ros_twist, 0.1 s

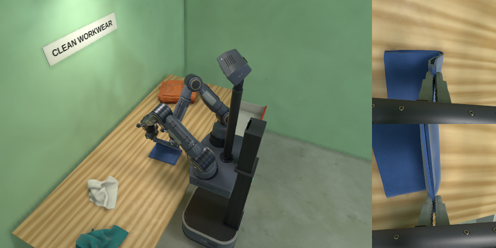R 333 -4 924, 2 -29 -96, 6 -95 29, 4. L 509 8 924, 2 -29 -96, 6 -96 29, 4. Base. Camera -221 1014 2184, 32 -66 -68, -91 -42 -1

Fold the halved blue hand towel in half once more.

right_twist: {linear: {x: -0.004, y: 0.095, z: -0.040}, angular: {x: -0.21, y: -0.04, z: 0.00}}
right_gripper: {position: 0.000}
left_twist: {linear: {x: -0.004, y: 0.097, z: -0.039}, angular: {x: -0.25, y: -0.01, z: 0.00}}
left_gripper: {position: 0.000}
cmd_vel: {linear: {x: 0.000, y: 0.000}, angular: {z: 0.00}}
